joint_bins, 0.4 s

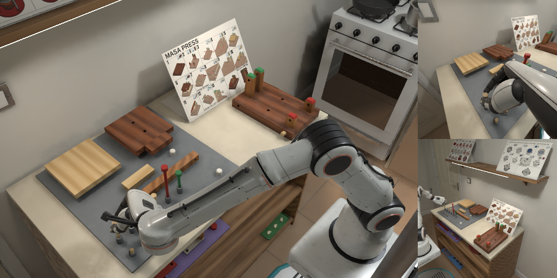R joints -60 31 89 -77 68 136, 567 522 118, 45 38 -81, 64 -77 0, 1, tips 21 51 176, 22 83 178, 10 63 90, -15 60 80, -31 59 73. Torso joints 480. Base. Camera -51 762 1070, 50 -50 -71, -70 -71 1

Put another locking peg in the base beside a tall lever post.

128 121 121 132 137 111 0 128 128 128 128 128 128 128 128 128 128 128 128 128 128 128 128 128 128 128
